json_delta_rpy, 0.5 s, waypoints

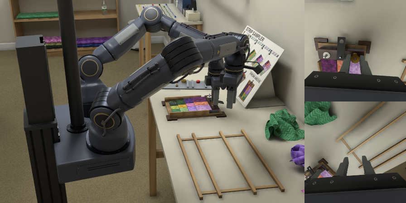R 510 -214 1016, 0 0 -100, -66 -75 0, 37. L 564 22 909, 1 0 -100, -21 -98 0, 24. Base. Camera -131 -1337 1629, 26 86 -43, 95 -30 -1

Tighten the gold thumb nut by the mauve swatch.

{"right": {"position": {"x": 0.0, "y": 0.1, "z": 0.0}}, "left": {"position": {"x": 0.4, "y": 0.7, "z": -0.4}, "rotation": {"roll": 0.0, "pitch": 0.1, "yaw": 0.5}, "grip": 0.35}}
